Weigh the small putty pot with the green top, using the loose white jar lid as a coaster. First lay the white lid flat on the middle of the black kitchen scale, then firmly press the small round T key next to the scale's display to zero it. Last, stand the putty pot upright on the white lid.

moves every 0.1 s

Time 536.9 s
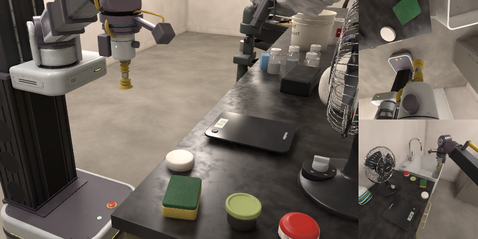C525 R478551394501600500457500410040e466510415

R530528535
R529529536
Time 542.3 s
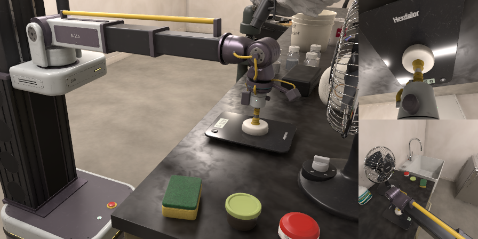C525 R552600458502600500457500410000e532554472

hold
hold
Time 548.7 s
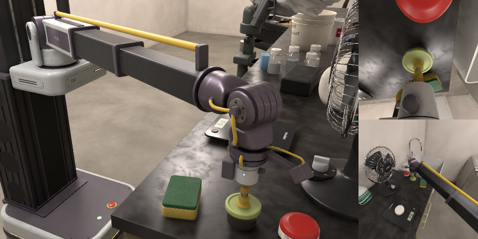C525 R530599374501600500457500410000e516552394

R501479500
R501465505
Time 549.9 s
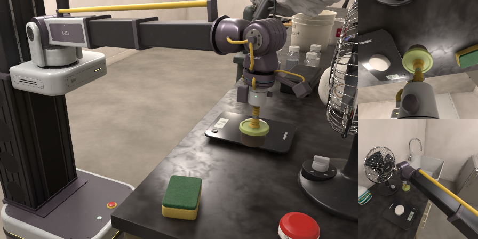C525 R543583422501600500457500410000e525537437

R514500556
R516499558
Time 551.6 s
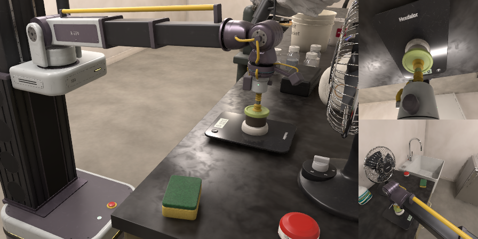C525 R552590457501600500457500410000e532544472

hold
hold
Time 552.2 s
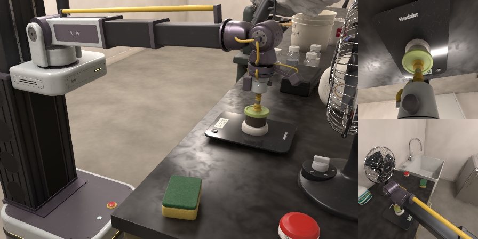C525 R552590457501600500457500410040e532545472

R500490500
R500479500
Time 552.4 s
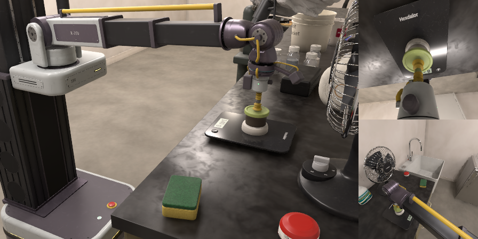C525 R552588457501600500457500410040e532544472

R498465501
R495457502
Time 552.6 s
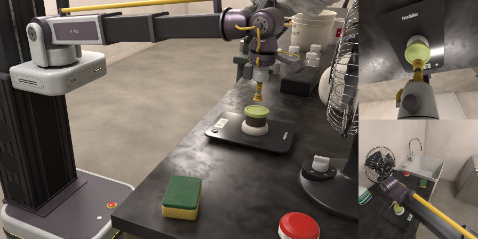C525 R552580458501600500457500410040e532538472

R488451505
R481452509
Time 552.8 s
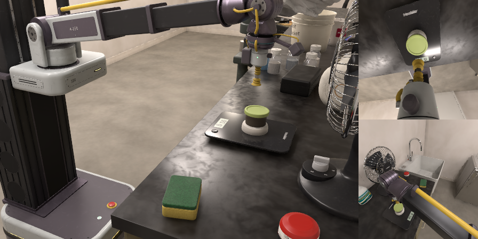C525 R550573458501600500457500410040e530529473

R479460510
R483470509
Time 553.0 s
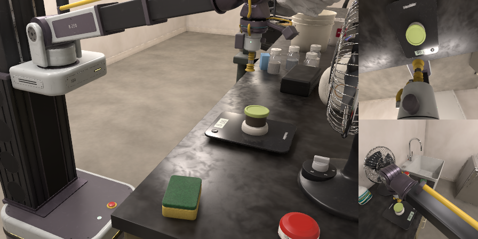C525 R545563461502600500457500410040e526521475

R490484505
hold
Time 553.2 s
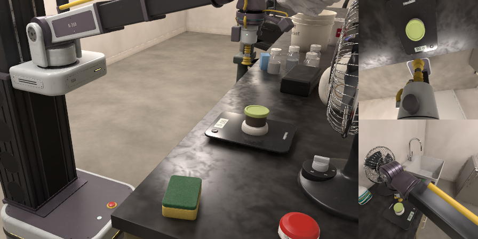C525 R543560462501600500457500410040e523518476

hold
hold
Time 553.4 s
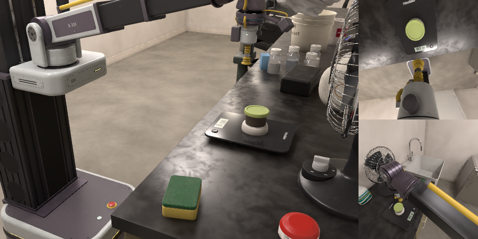C525 R543560462501600500457500410040e523518476

hold
hold
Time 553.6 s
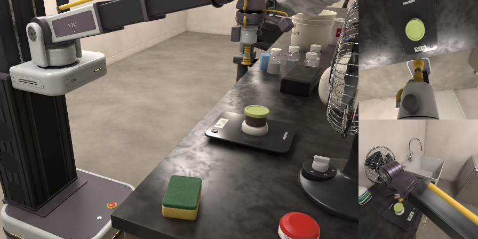C525 R543560462501600500457500410040e523518476

hold
hold
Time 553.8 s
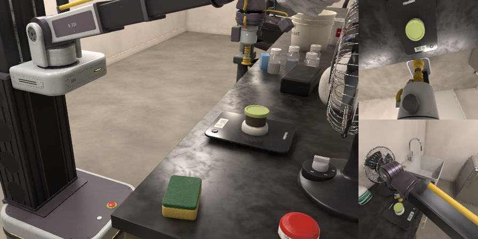C525 R543560462501600500457500410040e523518476

hold
hold
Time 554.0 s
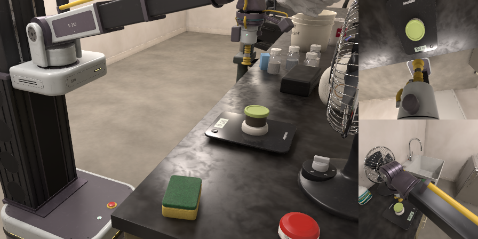C525 R543560462501600500457500410040e523518476

done
